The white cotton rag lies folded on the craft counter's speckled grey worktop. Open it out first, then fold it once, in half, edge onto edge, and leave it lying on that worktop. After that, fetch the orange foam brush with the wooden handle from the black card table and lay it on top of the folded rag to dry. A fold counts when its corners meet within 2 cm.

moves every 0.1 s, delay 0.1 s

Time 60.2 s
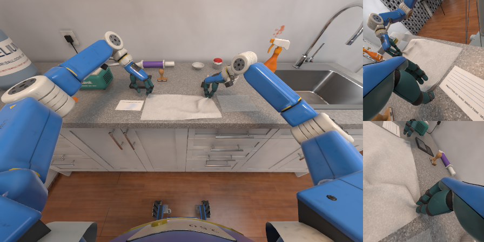C549 R535593381500600500426500567000t515542625i522553626m505552626e599568302 L450587383496600501404496526032t515477624i521430626m505430625e411545314 E500549

L500500508
L499499502500501501500
L499499499
hold
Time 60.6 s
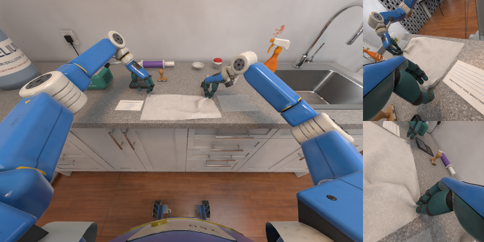C549 R534593381500600500426500567000t515542625i522553626m505552626e599568302 L449588386496600500404496527032t515477624i521430626m505430625e416544316 E500549

hold
hold
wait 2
L500498497
hold
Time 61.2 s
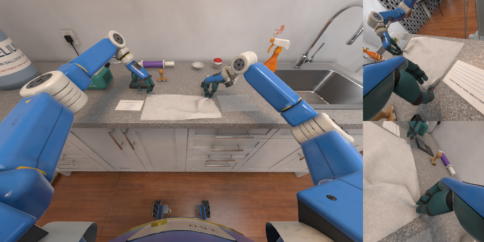C549 R534593381500600500426500567000t515542625i522553626m505552626e599568302 L449587385495600500404495527032t515477624i521430626m505430625e416544316 E500549

hold
hold
L504501495501497500500
L509503491501494500500
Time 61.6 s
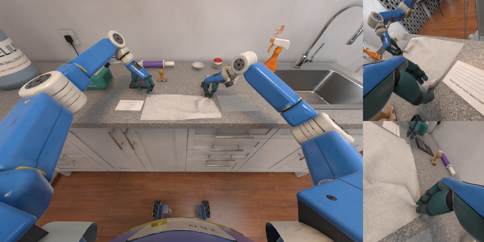C549 R534594381500600500426500567000t515542625i522553626m505552626e599568302 L450588385495600501404495526032t515477624i521430626m505430625e414545315 E500549

L512506486501490501500
L514507484501489501500
L511509487501492500500
L505508493
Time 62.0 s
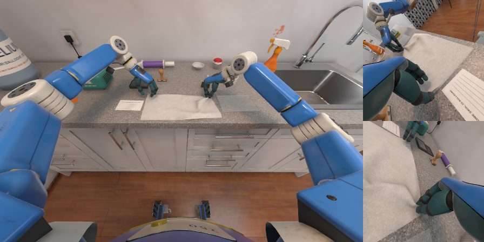C549 R535593381500600500426500567000t515542625i522553626m505552626e599568302 L455591380494600502401494513032t515477624i521430626m505430625e405548311 E500549

L501508497
L501507499
L501505499
L500502499
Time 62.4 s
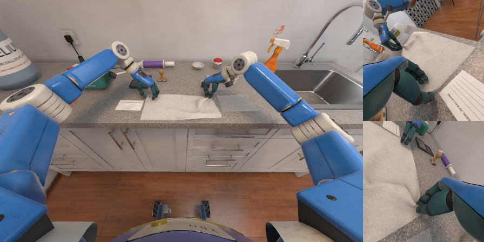C549 R535594381500600500426500567000t515542625i522553626m505552626e599568302 L456595380494600501401494513032t515477624i521430626m505430625e404550310 E500549

hold
hold
L501500498499500499500t500496500i500505500m500505500
L502501498499499498500
L502500499t500496500i500506500m500505500
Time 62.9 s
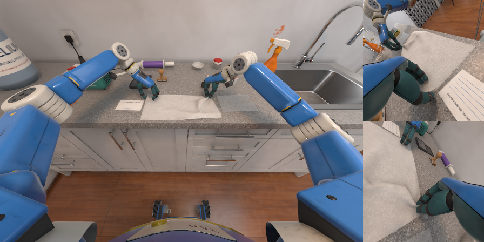C549 R534593381500600500426500567000t515542625i522553626m505552626e599568302 L456595380495600501401495513028t515475624i521433626m505432625e405551310 E500549

L502500499t500496500i500506500m500505500
L503500499i500506500m500505500e503498502
L503500498t500497500i500506500m500505500e503497503
L503500499t500496500i500506500m500505500
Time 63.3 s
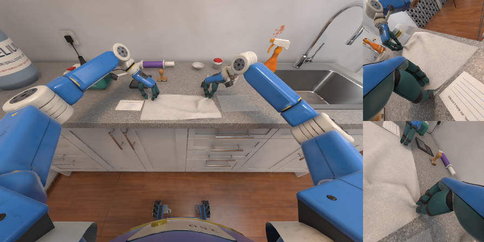C549 R534593381500600500426500567000t515542625i522553626m505552626e599568302 L457595380496600500401496512016t516471624i521440626m505439625e405550311 E500549

L503500499i500506500m500505500
L503500498t499496500i500506500m499505500
L503500498t499496500i500506499m499505500
L503500499t500496500i500507499m500505500
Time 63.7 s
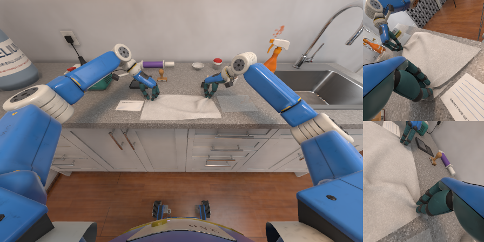C549 R534594381500600500426500567000t515542625i522553626m505552626e599569302 L458596379496600501401496512006t515467624i521447626m504445625e405551311 E500549

L503499499t500496500m500505500
Lt500495500i500504499m500505500
L501499498t500495500m500505500
Lt500494500
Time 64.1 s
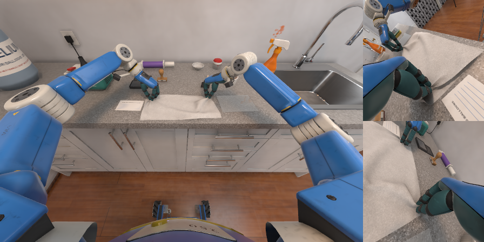C549 R534594381500600500426500567000t515542625i522553626m505552626e599568302 L459596379496600501401496512000t515463625i522451625m504451626e405551311 E500549

Lt500493499
Lt501491497i499504498m500503498
Lt502480492i498511495m501507496
Lt503471487i497518491m501510494
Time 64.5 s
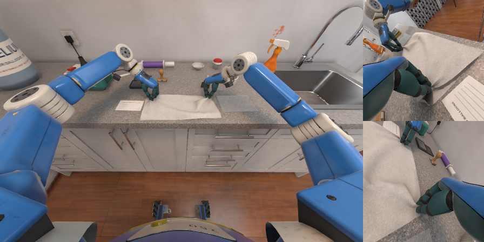C549 R534594381500600500426500567000t515542625i522553626m505552626e599568302 L459596379496600501401496512000t515461625i522451625m504453626e405551311 E500549

Lt504469485i497520490m501510494
hold
hold
Lt504470486
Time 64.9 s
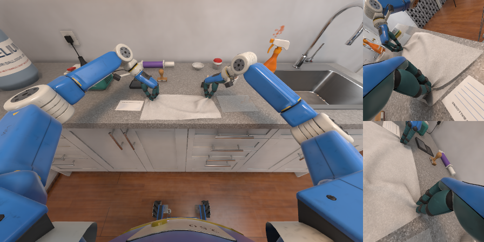C549 R534594381500600500426500567000t515542625i522553626m505552626e599568302 L459596379496600501401496512000t515459624i521452625m507453625e405551311 E500549

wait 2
R499493498 L500492499499500499500
R499487497 L501484498499499499500
R499480496 L501474497500498498500
R500478495500500499500 L501469495500498497500
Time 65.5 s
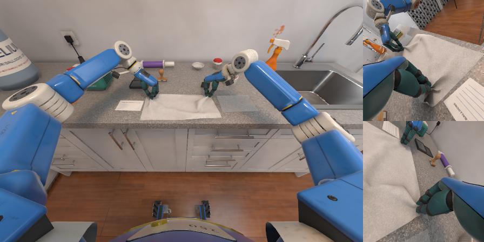C549 R534590380500600500426500567000t515542625i522553626m505552626e600567302 L460590379497600500401498511000t514458624i521452625m507453625e405549310 E500549

R500481495 L500473496t504473487
R500486496 L500482497500499499500
hold
L500496499
